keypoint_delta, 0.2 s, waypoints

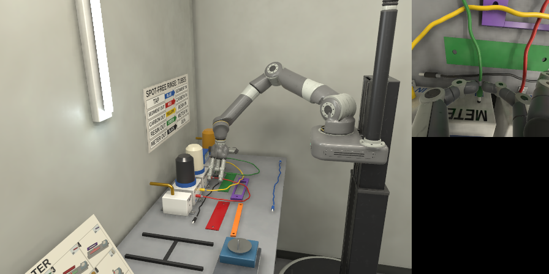R 52 735 1655, -5 100 2, -25 1 -97, 5, tips 0 -16 157, 30 124 158, 0 12 159, -30 125 156. Base. Camera 1570, -1 30 95, 100 3 0

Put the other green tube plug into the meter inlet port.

R496500501497500496499500505t500513492i500504496m500477484r500500500 B500500500
